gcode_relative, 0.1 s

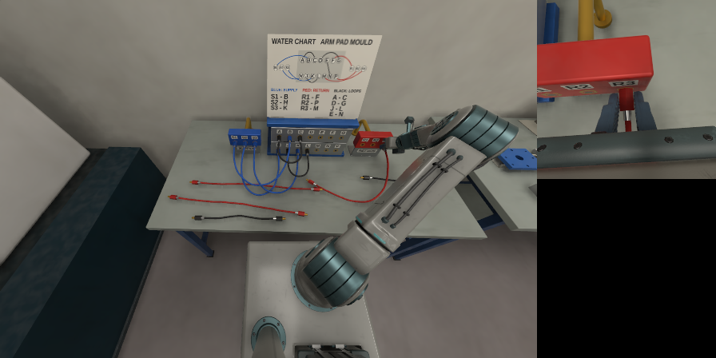R 628 -422 907, 58 -1 -81, -2 -100 0, 19. Base. Head 0 55. Camera -3 150 1538, 57 0 -82, 0 -100 0

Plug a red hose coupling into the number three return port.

G91 G1 X2.1 Y0.1 Z0.0 A0.0 B0.0 C0.0 S34.2
M100 (base) -0.4 0.0 0.0
